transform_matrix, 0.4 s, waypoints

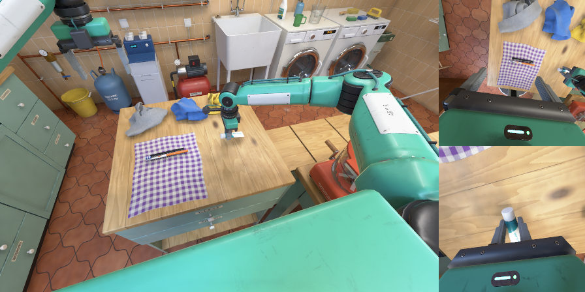R 610 -202 865, 0 0 -100, 100 -8 0, 26. L 673 162 1181, 0 0 -100, 0 -100 0, 110. Base. Camera 129 -22 1429, 59 -17 -78, -28 -96 0
right matrix: 0.081 0.997 0.001 0.610 0.997 -0.081 0.003 -0.202 0.004 0.001 -1.000 0.865; gripper: 0.026
left matrix: 1.000 0.000 -0.003 0.673 0.000 -1.000 0.001 0.162 -0.003 -0.001 -1.000 1.181; gripper: 0.110
base: 0.000 0.000 0.000

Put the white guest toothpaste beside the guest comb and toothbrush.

right matrix: 0.036 0.999 0.003 0.613 0.999 -0.036 0.003 -0.046 0.003 0.003 -1.000 0.879; gripper: 0.023
left matrix: 1.000 0.000 -0.002 0.674 0.000 -1.000 0.001 0.162 -0.002 -0.001 -1.000 1.181
